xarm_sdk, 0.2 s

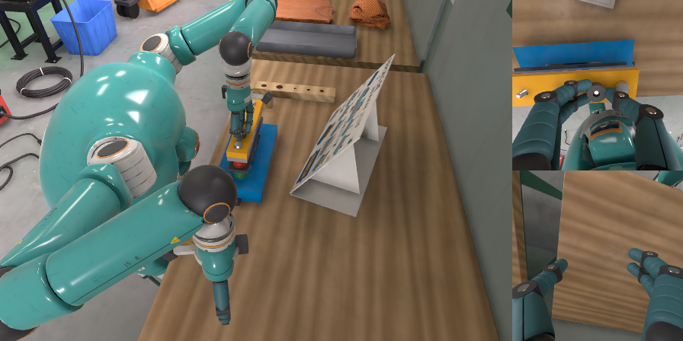R 285 -464 213, 0 -1 -100, -11 99 -1, 86, tips 0 -52 145, 12 51 147, -12 51 147. L 311 -6 175, 1 0 -100, -31 -95 -1, 17, tips 0 18 144, 12 -16 146, -12 -17 146. Base. Camera 342 -755 784, 1 70 -71, 100 -2 -1
right.set_servo_cartesian([285.2, -464.0, 213.1, -179.3, 0.0, -173.6])
right.set_gripper_position(581)
right.move_thumb(0.0, -52.3, 145.5)
right.move_index(11.5, 50.9, 146.7)
right.move_middle(-11.5, 51.0, 146.7)
left.set_servo_cartesian([311.4, -5.9, 175.2, -179.6, -0.7, -18.1])
left.set_gripper_position(116)
left.move_thumb(0.0, 17.7, 144.5)
left.move_index(11.5, -15.9, 145.9)
left.move_middle(-11.5, -17.2, 146.1)
base.move(0.0, 0.0, 0.0)

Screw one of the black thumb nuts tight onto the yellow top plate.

right.set_servo_cartesian([285.5, -463.8, 213.0, -179.3, 0.0, -173.5])
right.set_gripper_position(584)
right.move_thumb(0.0, -52.5, 145.4)
right.move_index(11.5, 51.3, 146.7)
right.move_middle(-11.5, 51.3, 146.7)
left.set_servo_cartesian([309.8, -4.9, 176.2, -179.6, -0.7, -46.0])
left.set_gripper_position(17)
left.move_thumb(0.0, -10.4, 130.0)
left.move_index(11.5, 5.7, 136.4)
left.move_middle(-11.5, 4.5, 137.0)
base.move(0.1, 0.1, 0.0)
